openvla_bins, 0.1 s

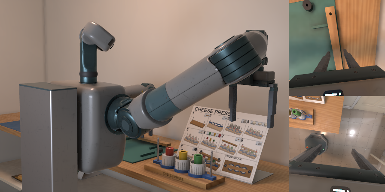R 348 81 1337, -1 99 14, 70 11 -71, 128. L 11 219 2320, -1 99 14, 70 -9 71, 58. Base. Camera 592, 1 -99 -14

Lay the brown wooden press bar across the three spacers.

128 128 128 128 128 128 255 127 131 128 128 128 128 115 128 128 128
